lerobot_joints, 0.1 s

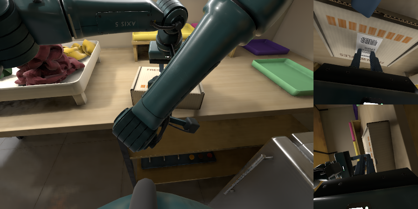R joints 133 -7 -126 122 -111 101 56, 442 -78 104, 85 -47 -23, -24 3 -97, 7. L joints 111 0 -101 70 -87 75 62, 555 -75 93, 40 -6 -92, 15 99 0, 26. Torso joints 257. Base. Head -4 42. Camera 113 -6 342, 74 -5 -67, -7 -100 0
{"right_j1.pos": 133.3, "right_j2.pos": -7.4, "right_j3.pos": -126.4, "right_j4.pos": 122.3, "right_j5.pos": -110.9, "right_j6.pos": 101.2, "right_j7.pos": 55.7, "right_grip.pos": 6, "left_j1.pos": 111.3, "left_j2.pos": -0.2, "left_j3.pos": -101.5, "left_j4.pos": 70.1, "left_j5.pos": -86.8, "left_j6.pos": 75.0, "left_j7.pos": 62.1, "left_grip.pos": 23, "t1.pos": 256.8, "forward.pos": 0.0, "left.pos": 0.0, "turn_left.pos": 0.0, "pan.pos": -4.0, "tilt.pos": 41.9}

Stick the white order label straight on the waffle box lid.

{"right_j1.pos": 133.3, "right_j2.pos": -7.5, "right_j3.pos": -126.5, "right_j4.pos": 122.3, "right_j5.pos": -111.0, "right_j6.pos": 101.2, "right_j7.pos": 55.8, "right_grip.pos": 8, "left_j1.pos": 111.0, "left_j2.pos": 0.0, "left_j3.pos": -101.8, "left_j4.pos": 70.8, "left_j5.pos": -87.2, "left_j6.pos": 74.7, "left_j7.pos": 62.7, "left_grip.pos": 23, "t1.pos": 256.8, "forward.pos": 0.0, "left.pos": 0.1, "turn_left.pos": 0.0, "pan.pos": -4.1, "tilt.pos": 41.9}
